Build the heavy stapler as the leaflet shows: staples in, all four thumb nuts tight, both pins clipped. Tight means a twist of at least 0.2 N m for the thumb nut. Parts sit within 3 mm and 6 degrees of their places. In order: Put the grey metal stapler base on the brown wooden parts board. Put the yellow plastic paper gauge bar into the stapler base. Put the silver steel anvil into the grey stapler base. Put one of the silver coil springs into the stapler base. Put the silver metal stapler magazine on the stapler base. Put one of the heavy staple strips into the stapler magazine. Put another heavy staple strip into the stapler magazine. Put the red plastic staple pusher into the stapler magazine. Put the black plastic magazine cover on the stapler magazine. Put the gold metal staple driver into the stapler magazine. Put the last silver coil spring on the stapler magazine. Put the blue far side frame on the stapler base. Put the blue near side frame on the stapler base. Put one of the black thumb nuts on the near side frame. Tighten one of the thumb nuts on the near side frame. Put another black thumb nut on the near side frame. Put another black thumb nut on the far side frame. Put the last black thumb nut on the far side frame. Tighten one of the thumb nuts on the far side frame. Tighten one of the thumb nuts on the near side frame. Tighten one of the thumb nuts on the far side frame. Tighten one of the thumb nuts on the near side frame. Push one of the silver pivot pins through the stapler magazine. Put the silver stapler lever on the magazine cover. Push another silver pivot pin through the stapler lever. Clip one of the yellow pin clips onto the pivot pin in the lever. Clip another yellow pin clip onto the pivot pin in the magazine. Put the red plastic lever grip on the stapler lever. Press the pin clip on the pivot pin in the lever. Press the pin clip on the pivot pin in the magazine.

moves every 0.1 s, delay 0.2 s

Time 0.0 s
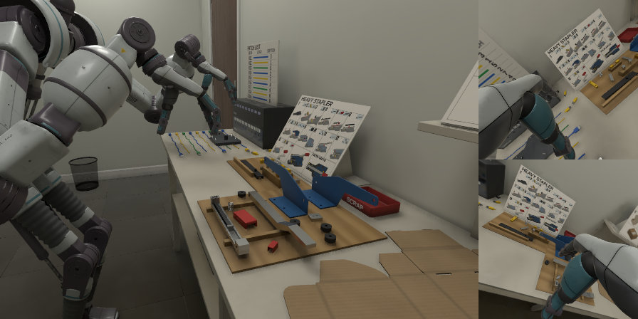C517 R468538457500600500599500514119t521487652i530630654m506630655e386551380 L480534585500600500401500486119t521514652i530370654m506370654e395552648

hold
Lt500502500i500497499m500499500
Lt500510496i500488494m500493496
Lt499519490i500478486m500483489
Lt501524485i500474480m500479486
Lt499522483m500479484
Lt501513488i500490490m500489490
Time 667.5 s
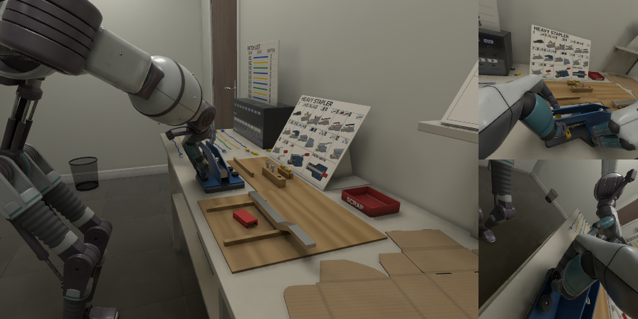C517 R470584500523597512457499590007t521537653i524574654m509554587e432484378 L470568537521571433405500470017t521468653i523416654m509445593e393517673

Rm500500496
hold
R500500499500501500500m500500496
R500500499500503500500
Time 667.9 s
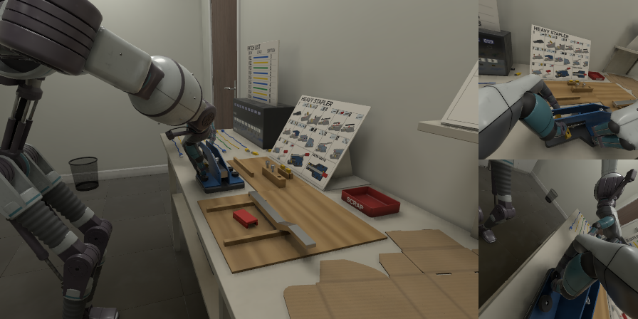C517 R470584500523597512457499590007t521537653i524574655m509554583e432484378 L470568537521571433405500470017t521468653i523416654m509445593e393517673

R500500500499507500500
R500500500499510500500m500502499
R500499500500511500500
R501499500500512500500
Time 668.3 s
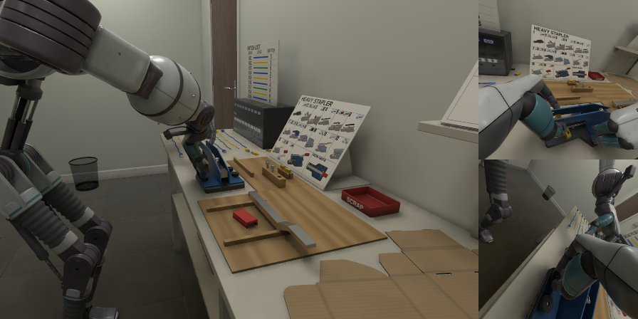C517 R470584500524597510463500593007t520537653i524574654m509554580e432484377 L470568537521571433405500470017t521468653i523416654m509445593e393517673

R501499500500513499500e498494498
R501499500500513499500t509535486i506466484
R501499500500512499500
R501500500500511500500
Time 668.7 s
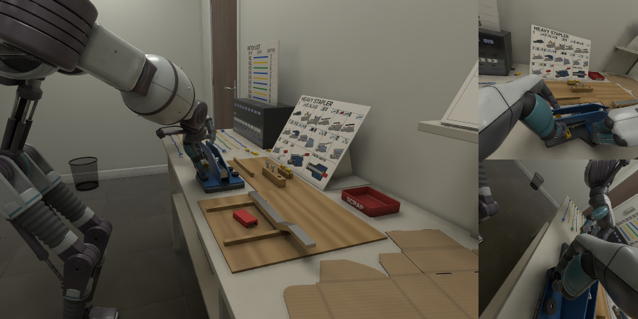C517 R470584501525597506479500598007t518537652i525574654m509556579e431482377 L470568537521571433405500470017t521468653i523416654m509445593e393517673

R501500500500509500500
R501500500500506500500
hold
hold
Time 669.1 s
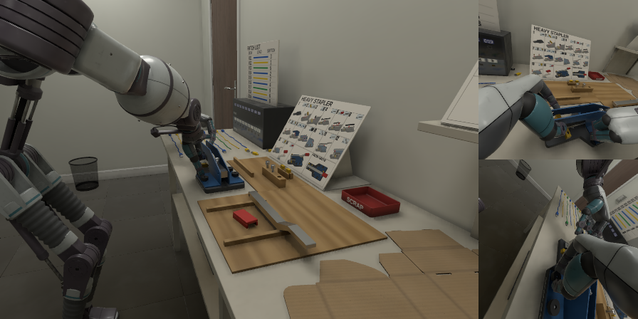C517 R470584501525597503492499600007t518537652i525574654m509556579e430483376 L470568537521571433405500470017t521468653i523416654m509445593e393517673

hold
Rt511535486i506467485
hold
hold
hold
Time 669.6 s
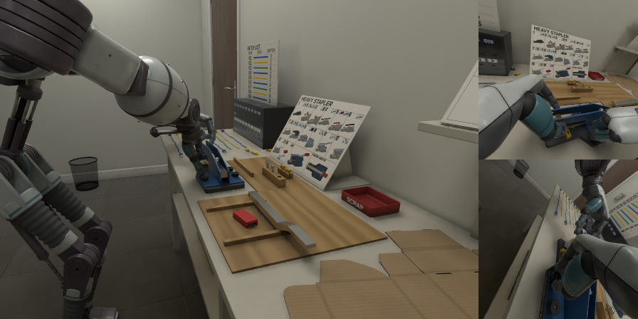C517 R470584501525597503493499600008t518537652i524574654m509556579e430484375 L470568537521571433405500470017t521468653i523416654m509445593e393517673

hold
R500500499500502500500
R500500499499504500500
R500501499499507500500
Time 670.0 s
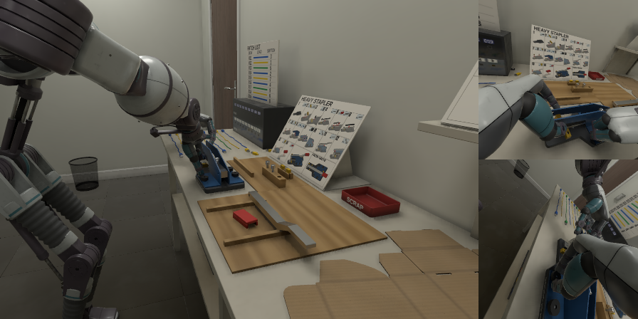C517 R470584501525597503493499600008t520537653i524574654m509556579e430484375 L470568537521571433405500470017t521468653i523416654m509445593e393517673

R500501500500509499500
R500500500500511499500
R500500500500511500500
R501500500500511500500
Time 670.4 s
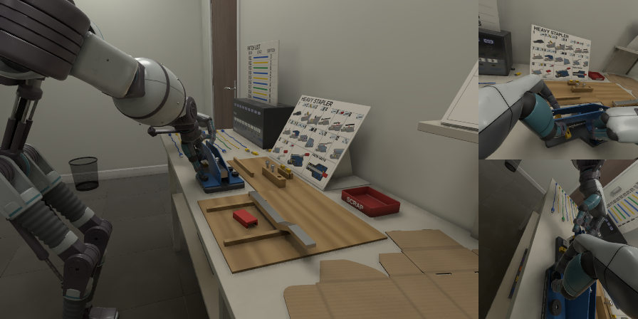C517 R470584501526597500502500600008t519537653i524574654m509556579e429486375 L470568537521571433405500470017t521468653i523416654m509445593e393517673

R501500499500510500500
R501500499500508500500
R501500500500505499500
R501500500500503499500
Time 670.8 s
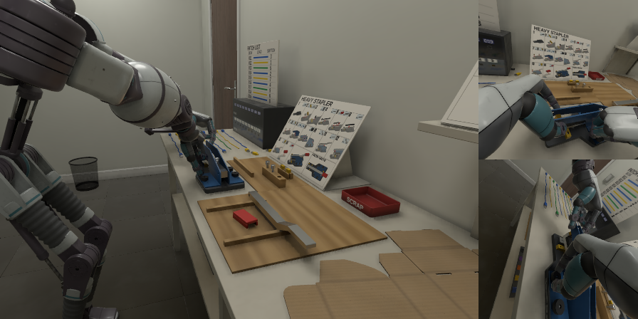C517 R470584500525597496516499599008t519537652i524575654m509556579e427490374 L470568537521571433405500470017t521468653i523416654m509445593e393517673

Rt511536486
hold
R500500499
hold
hold
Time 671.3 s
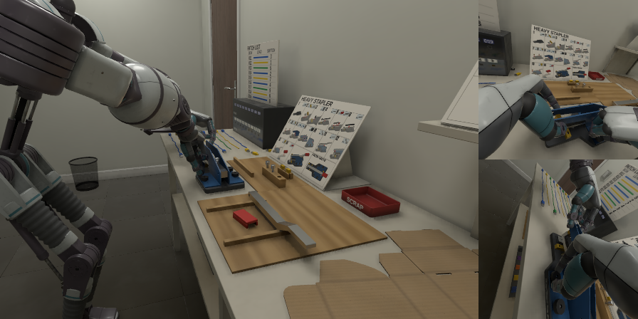C517 R470584501526597496519499598008t520537653i524574654m509556579e426491374 L470568537521571433405500470017t521468653i523416654m509445593e393517673

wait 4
Rt507521494i503481494
Rt500502500i500498500
Rt500499500i500501500
hold
Rt501499499i500500499
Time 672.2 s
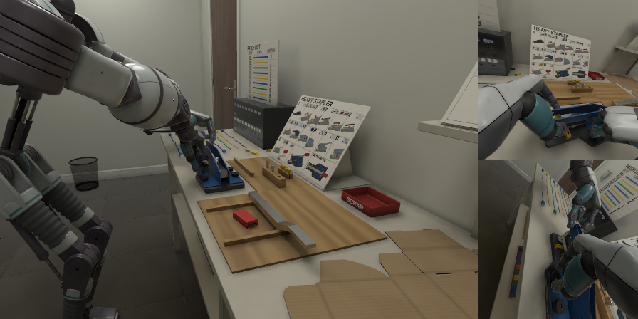C517 R470584500526597496519499598009t519536653i524576655m509556579e426491373 L470568537521571433405500470017t521468653i523416654m509445593e393517673

Rt501499500
Rt501496500i499503500
Rt502494501i499508500m500498504
Rt502496501i499509500m500497506
Rt501499500i499506500m500499510
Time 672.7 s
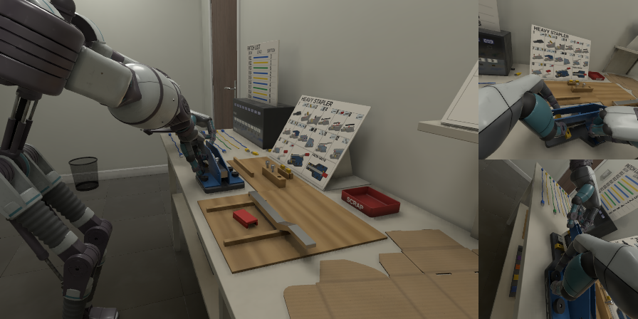C517 R470584500526597496520499598013t520534653i523578655m509556579e426491373 L470568537521571433405500470017t521468653i523416654m509445593e393517673

Ri500501500
Rt500501500m499501507
Rm499500503
Rm499501504
